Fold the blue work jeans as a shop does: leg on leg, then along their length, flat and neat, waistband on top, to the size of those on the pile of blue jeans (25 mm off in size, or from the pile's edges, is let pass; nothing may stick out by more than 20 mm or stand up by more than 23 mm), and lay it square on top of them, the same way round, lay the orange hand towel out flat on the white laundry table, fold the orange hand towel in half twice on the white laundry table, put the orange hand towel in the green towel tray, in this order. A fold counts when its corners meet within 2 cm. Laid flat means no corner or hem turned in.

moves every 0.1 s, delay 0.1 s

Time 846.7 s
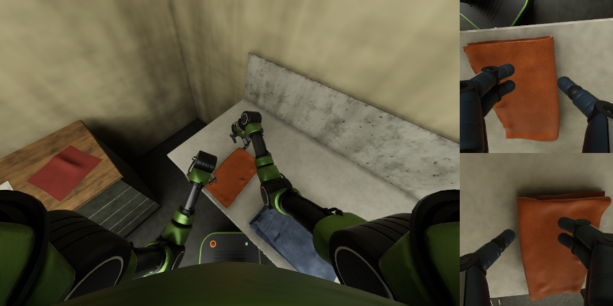C557 R512683386508599493579489440054t500464646i512535647m488535647e540638295 L469684333509599495441510580054t500536645i512465647m488465646e441653247 E500557

R495510497499500498500 L499511500497498499500
R494513496498500498500 L498515500497497499500
R493516495498501497500 L498518501496497499500
R492518495498501497500 L498520501496496499500
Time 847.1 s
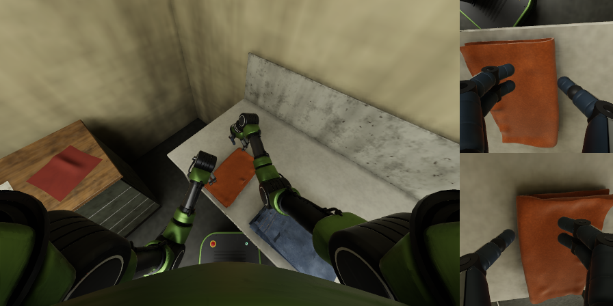C557 R511687385510599491579486440054t500464646i512535647m488535647e539638295 L469688334510599492439513578054t500536645i512465647m488465646e441653247 E500557

R491519495498500497500 L498520501496496499500
R492520495498500497500 L498521500496496499500
R493521495498500497500 L498521500496496499500
R495521496 L499521500497497499500
